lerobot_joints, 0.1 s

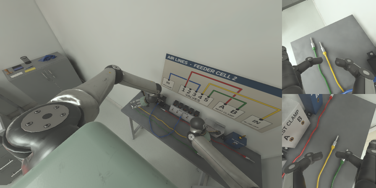R joints 40 16 -80 77 67 -112 146, 549 -185 87, 18 -52 -83, -88 -47 10, 28, tips 0 -23 129, 23 101 131, 0 22 130, -23 102 129. L joints 74 34 -109 80 -77 -38 -68, 561 364 86, 19 51 -84, 86 -50 -10, 28, tips 0 23 129, 23 -103 129, 0 -22 131, -23 -102 129. Torso joints 940. Base. Camera 121 48 805, 54 40 -74, 59 -81 0
{"right_j1.pos": 40.4, "right_j2.pos": 16.3, "right_j3.pos": -80.2, "right_j4.pos": 76.9, "right_j5.pos": 66.8, "right_j6.pos": -111.9, "right_j7.pos": 146.3, "right_grip.pos": 22, "right_thumb_x.pos": 0.0, "right_thumb_y.pos": -23.5, "right_thumb_z.pos": 128.9, "right_index_x.pos": 23.0, "right_index_y.pos": 100.6, "right_index_z.pos": 131.0, "right_middle_x.pos": 0.0, "right_middle_y.pos": 22.3, "right_middle_z.pos": 130.3, "right_ring_x.pos": -23.0, "right_ring_y.pos": 102.4, "right_ring_z.pos": 129.1, "left_j1.pos": 73.6, "left_j2.pos": 33.9, "left_j3.pos": -108.7, "left_j4.pos": 80.2, "left_j5.pos": -77.5, "left_j6.pos": -38.2, "left_j7.pos": -68.2, "left_grip.pos": 22, "left_thumb_x.pos": 0.0, "left_thumb_y.pos": 23.4, "left_thumb_z.pos": 128.5, "left_index_x.pos": 23.0, "left_index_y.pos": -102.6, "left_index_z.pos": 129.2, "left_middle_x.pos": 0.0, "left_middle_y.pos": -22.3, "left_middle_z.pos": 130.8, "left_ring_x.pos": -23.0, "left_ring_y.pos": -102.4, "left_ring_z.pos": 129.4, "t1.pos": 939.7, "forward.pos": 0.0, "left.pos": 0.0, "turn_left.pos": 0.0}

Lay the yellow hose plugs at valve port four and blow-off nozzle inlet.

{"right_j1.pos": 37.3, "right_j2.pos": 15.9, "right_j3.pos": -75.7, "right_j4.pos": 72.8, "right_j5.pos": 66.6, "right_j6.pos": -109.9, "right_j7.pos": 148.0, "right_grip.pos": 23, "right_thumb_x.pos": 0.0, "right_thumb_y.pos": -24.2, "right_thumb_z.pos": 129.0, "right_index_x.pos": 23.0, "right_index_y.pos": 103.1, "right_index_z.pos": 128.6, "right_middle_x.pos": 0.0, "right_middle_y.pos": 23.3, "right_middle_z.pos": 130.2, "right_ring_x.pos": -23.0, "right_ring_y.pos": 101.8, "right_ring_z.pos": 129.8, "left_j1.pos": 74.1, "left_j2.pos": 32.3, "left_j3.pos": -113.1, "left_j4.pos": 75.7, "left_j5.pos": -75.3, "left_j6.pos": -33.6, "left_j7.pos": -63.9, "left_grip.pos": 23, "left_thumb_x.pos": 0.0, "left_thumb_y.pos": 24.1, "left_thumb_z.pos": 128.6, "left_index_x.pos": 23.0, "left_index_y.pos": -102.9, "left_index_z.pos": 128.7, "left_middle_x.pos": 0.0, "left_middle_y.pos": -22.1, "left_middle_z.pos": 130.7, "left_ring_x.pos": -23.0, "left_ring_y.pos": -103.0, "left_ring_z.pos": 129.2, "t1.pos": 938.5, "forward.pos": 0.1, "left.pos": 0.0, "turn_left.pos": 0.0}
